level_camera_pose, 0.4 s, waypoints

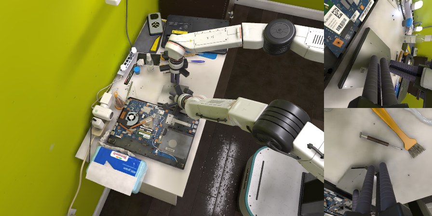R 18 1042 671, -3 100 -8, 29 9 95, 16. L 0 1027 576, -41 68 61, -38 -74 56, 10. Camera 1805, -4 90 44, 100 5 0
R505760418497600492529509595016 L500757394459568561462426556010

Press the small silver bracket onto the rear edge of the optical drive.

R505759419498600491529509595027 L500759394459568561462427557009
